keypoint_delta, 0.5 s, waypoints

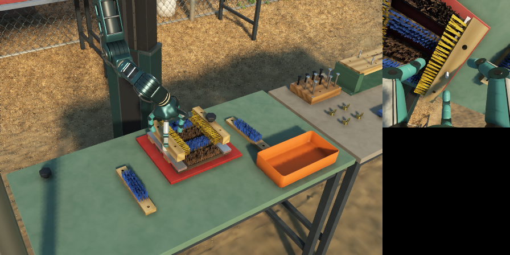R -57 932 1172, 0 100 0, -85 0 -53, 96, tips 0 -57 153, 49 28 153, -49 28 153. Base. Camera 1044, 2 61 79, 100 -4 0

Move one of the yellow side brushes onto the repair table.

R500521500490501494509501506t500506500i495497500m505497500 B500500500
